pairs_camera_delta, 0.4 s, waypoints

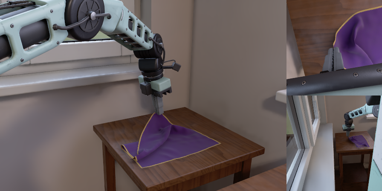R 53 50 928, 17 89 43, 57 26 -78, 2. Camera 398, 0 -95 -31

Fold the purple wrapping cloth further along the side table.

position x=+37 y=-27 z=-39 rotation rx=+2.2 ry=-14.9 rz=-6.4 grip=-2
